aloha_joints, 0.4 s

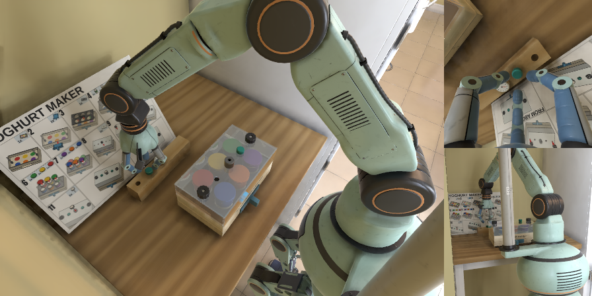R joints -21 31 91 -4 49 4, 489 195 917, 1 0 -100, 94 34 0, 33, tips 0 -24 146, 21 12 146, -21 12 146. Torso joints 255. Base. Camera 85 437 1527, 34 -53 -78, -81 -59 4
[-0.370, 0.540, 1.594, -0.075, 0.859, 0.069, 0.23, 0.000, -0.024, 0.146, 0.021, 0.012, 0.146, -0.021, 0.012, 0.146, 0.255, 0.000, 0.000, 0.000]

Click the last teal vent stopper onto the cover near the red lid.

[-0.368, 0.562, 1.609, -0.077, 0.821, 0.070, 0.23, 0.000, -0.023, 0.146, 0.022, 0.012, 0.146, -0.022, 0.012, 0.146, 0.255, 0.000, 0.000, 0.000]
